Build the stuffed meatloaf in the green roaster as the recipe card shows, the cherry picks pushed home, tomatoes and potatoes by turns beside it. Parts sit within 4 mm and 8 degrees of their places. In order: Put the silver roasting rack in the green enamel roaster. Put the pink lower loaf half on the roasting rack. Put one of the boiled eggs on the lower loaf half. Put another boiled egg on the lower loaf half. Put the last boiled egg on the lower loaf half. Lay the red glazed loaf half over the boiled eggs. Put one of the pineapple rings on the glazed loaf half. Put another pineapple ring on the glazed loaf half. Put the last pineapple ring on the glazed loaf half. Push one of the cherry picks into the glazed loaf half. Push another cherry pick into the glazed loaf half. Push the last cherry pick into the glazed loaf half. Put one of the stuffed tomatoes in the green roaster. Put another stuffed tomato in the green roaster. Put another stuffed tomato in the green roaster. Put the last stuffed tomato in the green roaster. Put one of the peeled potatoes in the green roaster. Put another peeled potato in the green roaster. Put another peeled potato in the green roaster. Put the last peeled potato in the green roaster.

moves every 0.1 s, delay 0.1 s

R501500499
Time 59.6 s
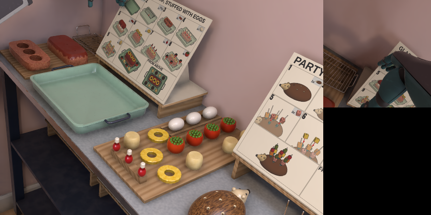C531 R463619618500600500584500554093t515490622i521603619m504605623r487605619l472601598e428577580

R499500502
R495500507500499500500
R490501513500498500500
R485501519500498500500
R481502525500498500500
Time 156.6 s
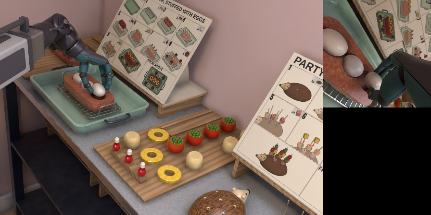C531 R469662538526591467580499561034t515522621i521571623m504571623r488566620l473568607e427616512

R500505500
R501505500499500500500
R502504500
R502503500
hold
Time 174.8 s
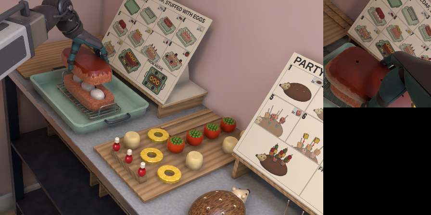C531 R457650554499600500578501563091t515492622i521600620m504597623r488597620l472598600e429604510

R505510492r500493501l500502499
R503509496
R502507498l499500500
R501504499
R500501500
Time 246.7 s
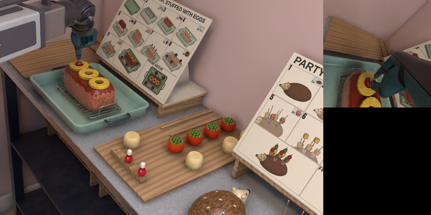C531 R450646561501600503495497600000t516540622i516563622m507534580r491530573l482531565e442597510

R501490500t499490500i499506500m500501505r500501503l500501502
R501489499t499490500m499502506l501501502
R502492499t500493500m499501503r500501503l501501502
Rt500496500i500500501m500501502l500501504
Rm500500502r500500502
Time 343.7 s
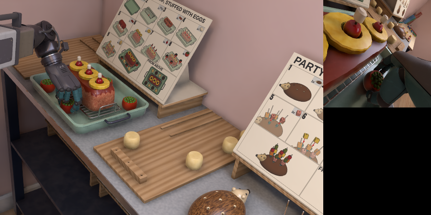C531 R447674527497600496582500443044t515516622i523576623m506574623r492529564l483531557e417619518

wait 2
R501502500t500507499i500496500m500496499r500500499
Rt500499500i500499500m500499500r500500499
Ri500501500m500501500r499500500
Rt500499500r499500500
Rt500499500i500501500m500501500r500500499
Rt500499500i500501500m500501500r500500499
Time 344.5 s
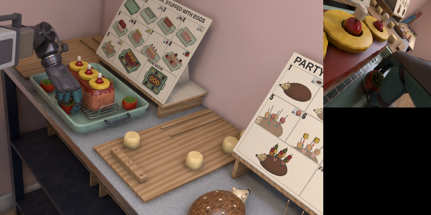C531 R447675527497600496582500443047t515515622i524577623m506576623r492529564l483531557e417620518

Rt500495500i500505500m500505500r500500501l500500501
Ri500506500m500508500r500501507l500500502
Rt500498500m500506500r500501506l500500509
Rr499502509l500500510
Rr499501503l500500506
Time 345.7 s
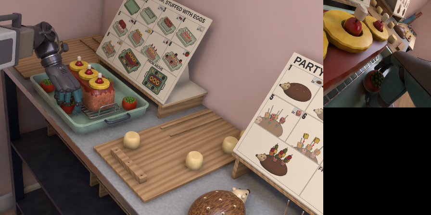C531 R447675527497600496582500443058t515511622i524584623m506584623r491531578l482532570e417620518

R500491499
R500489499
R501487500
R501485500
R502481500
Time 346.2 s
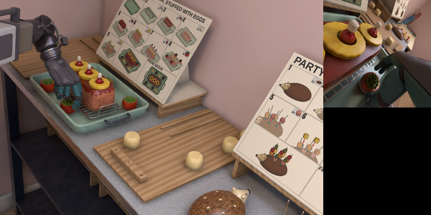C531 R447669527497600496582500443058t515511622i524584623m506584623r491531578l482532570e417615518

R502480500
R501481500
R500486500
R501493500
hold
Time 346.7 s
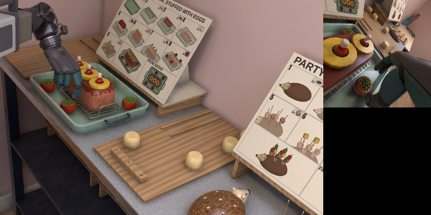C531 R447660527497600496582500443058t515511622i524584623m506584623r491531578l482532570e417608518

hold
hold
R505494494500501500500
R510487489500502500500
R516481484500502501500
R522479479500502500500
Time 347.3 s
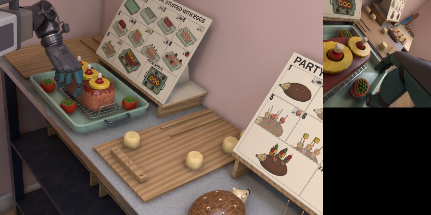C531 R449657525497600496581500441058t515511622i524584623m506584623r491531578l482532570e418605516

R529483474
R535489470
R539494469500500500500
R540497470
R542498470500499500500
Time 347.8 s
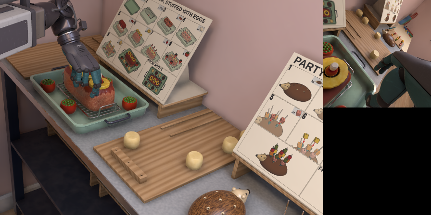C531 R465650511497600496580500440058t515511622i524584623m506584623r491531578l482532570e431599504

R543498470
R544498472500498499500
R545498475500496499500
R547499478499495499500
R549500480499495499500
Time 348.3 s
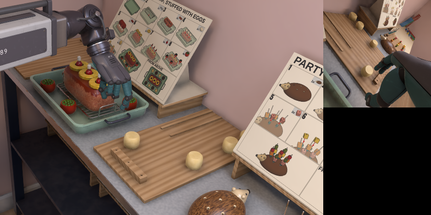C531 R487648497496600496582501443058t515511622i524584623m506584623r491531578l482532570e449598492

R550501481500494499500
R550502482500494499500
R549502483500494499500
R548501485500494499500
R550501488500494499500
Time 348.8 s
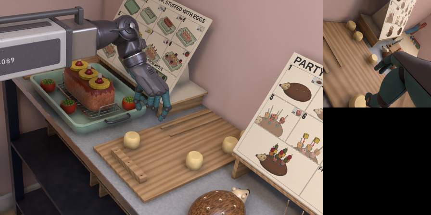C531 R511649489496600495587501451058t515511622i524584623m506584623r491531578l482532570e470598485

R552502491500494499500
R553503497500494499500
R552503502500495499500
R551503507500495499500
R550504511500495499500
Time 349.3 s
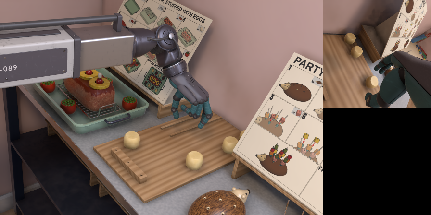C531 R540650486497600495592501461058t515511622i524584623m506584623r491531578l482532570e494599482

R549505516501496499500
R548505518501496499500
R545504518500495499500
R541504518500496499500
R538506517501497499500
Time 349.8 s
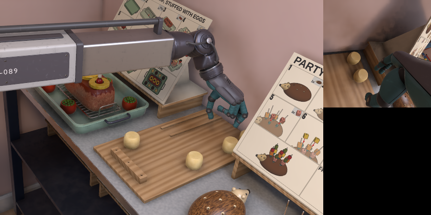C531 R565651494498600495595501469058t515511622i524584623m506584623r491531578l482532570e517600489

R536508516501497499500
R532510514
R527514513
R519519510
R511522506
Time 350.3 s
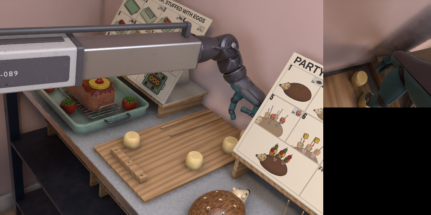C531 R582656503498600495596500472058t515511622i524584623m506584623r491531578l482532570e534605497

R505523503
R502521502
R501518501
R501516500
R501514500
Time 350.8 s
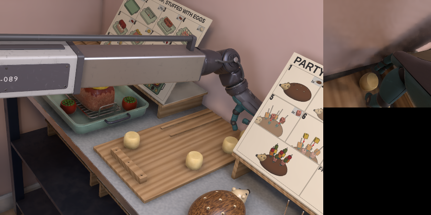C531 R585666505498600495596500472058t515511622i524584623m506584623r491531578l482532570e537615499

R501511500
R501508500
R501506499
hold
hold
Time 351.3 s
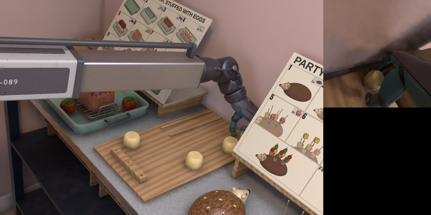C531 R586673505499600495596500472058t515511622i524584623m506584623r491531578l482532570e537619499

R500500500
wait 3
Rt500503500i500495500m500497500
Rt500506500i500493500m500493500
Rt500509500i500493500m500490500
Rt500509500i500495500m500495500
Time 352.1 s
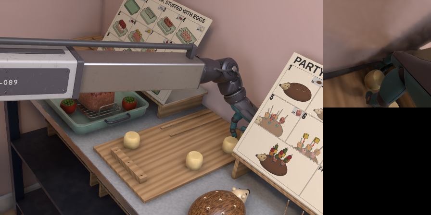C531 R586673505499600495596500472049t515515622i524578623m506579623r491531578l482532570e537620499

Rt500503500i500499500
Ri500498500m500498499r500500499
Rt501507498i499494499m500494498r500499496l501500497
Rt502514497i499490499m500492498l502499496
Ri499492499r500499496
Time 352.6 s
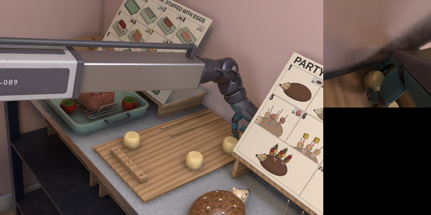C531 R586673505499600495596500472040t515519622i523575623m506574622r492531576l482532568e537620499

Rt501517496i499489499m500491498r500499496l501499496
Rr500499496l501499496
Rr500499496l501499496
Rr500499496l501500496
Rr500499496
Rr500499496l500500498
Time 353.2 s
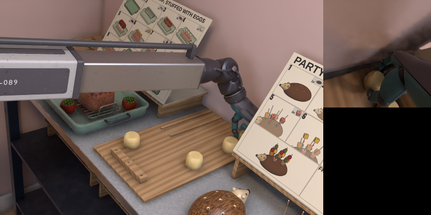C531 R586673505499600495596500472039t515519622i523574623m507573622r492529570l484530560e537620499

R501499500r500499496l500500498
R501497500
R500495499m499492499r500500497l500501499
R500494499
R500493499t502515497i499491499r500500497l500501499
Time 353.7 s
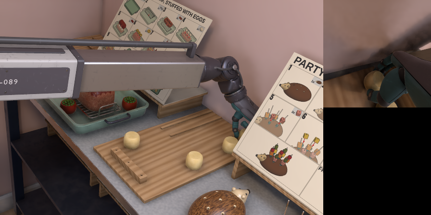C531 R586672505499600495596500472039t515519622i523574623m506573622r492528566l483530558e537619499

R500493499t502514497m500493498r500501497
R500492499t501513497i500492499m500494498l501500500
R501491500t501511498i500493499m500495499
R501493500t500509498i500494499m500496499
Rt500508498i499495499
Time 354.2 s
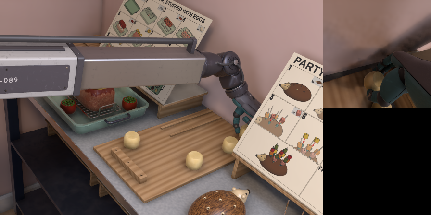C531 R586668505499600495596500472039t515519622i524573623m506572623r492529564l483531556e537615499

Rm500496499
Rt501512498i499494500
R500499499t502517496i499492499m500493498
R498493499t502518496i499491499m500492498
R495486498t501515497m500493498
